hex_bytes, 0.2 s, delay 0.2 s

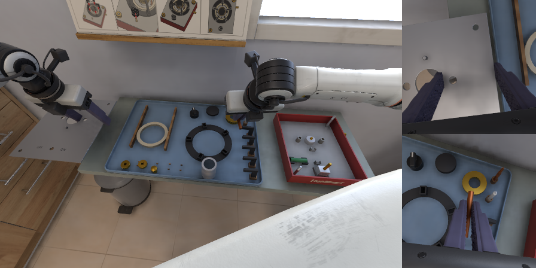R 121 412 396, -3 86 50, 100 0 7, 9. L -351 429 394, 3 95 31, 99 0 -10, 81. Base. Head -20 52. Camera 518, 0 79 62, 100 0 0

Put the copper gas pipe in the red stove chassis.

77BA1E7CB7BF80884FFF2800800800800800800713800800800800800
